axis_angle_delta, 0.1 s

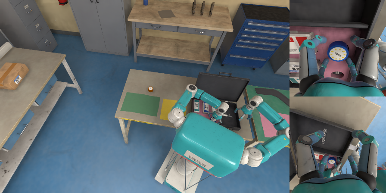R 450 -180 151, 0 0 -100, -100 8 0, 90, tips 0 -52 123, 52 0 123, 0 52 123, -52 0 123. L 355 -7 36, 1 1 -100, -36 -93 -1, 81, tips 0 48 122, 44 0 123, 0 -47 122, -42 0 123. Base. Camera -564 162 1360, 49 31 -82, 54 -84 1

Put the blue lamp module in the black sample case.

right position: 0.0 0.0 0.1; gripper: 9.0; thumb: 0.0 0.0 0.0; index: 0.0 0.0 0.0; middle: 0.0 0.0 0.0; ring: 0.0 0.0 0.0
left position: -0.1 0.0 0.5; rotation: -0.62 0.43 -0.65 0.2; gripper: 7.9; thumb: 0.0 -0.2 0.0; index: 0.4 0.0 0.0; middle: 0.0 0.1 0.1; ring: -0.6 0.0 0.0
base: 0.0 0.0 0.0
